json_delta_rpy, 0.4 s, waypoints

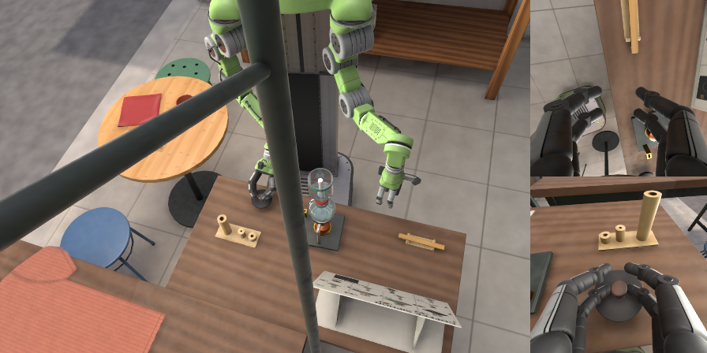R 417 -115 806, 79 -21 -58, -26 -97 0, 16, tips 18 -16 147, 18 16 147, -18 18 148, -18 -19 148. L 418 366 883, 15 -2 -99, 93 -33 15, 47, tips 18 31 146, 18 -32 146, -18 -32 146, -18 32 147. Base. Camera 1244 255 2273, -52 -21 -83, -18 98 -13

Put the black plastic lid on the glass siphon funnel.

{"right": {"position": {"x": 1.0, "y": 6.1, "z": 9.5}, "rotation": {"roll": -0.3, "pitch": -0.5, "yaw": -0.1}, "thumb": {"thumb_x": 0.0, "thumb_y": -0.2, "thumb_z": 0.1}, "index": {"index_x": 0.0, "index_y": 0.1, "index_z": 0.3}, "middle": {"middle_x": 0.0, "middle_y": -10.2, "middle_z": -4.1}, "ring": {"ring_x": 0.0, "ring_y": 10.2, "ring_z": -4.2}}, "left": {"position": {"x": -0.1, "y": 0.0, "z": 0.0}, "thumb": {"thumb_x": 0.5, "thumb_y": -0.4, "thumb_z": -0.1}, "index": {"index_x": 0.0, "index_y": 0.2, "index_z": 0.0}, "middle": {"middle_x": 0.0, "middle_y": 0.6, "middle_z": -0.1}, "ring": {"ring_x": 0.0, "ring_y": -0.1, "ring_z": 0.1}}, "base": {"forward": 0.2, "left": -0.2, "turn_left": 0.0}}
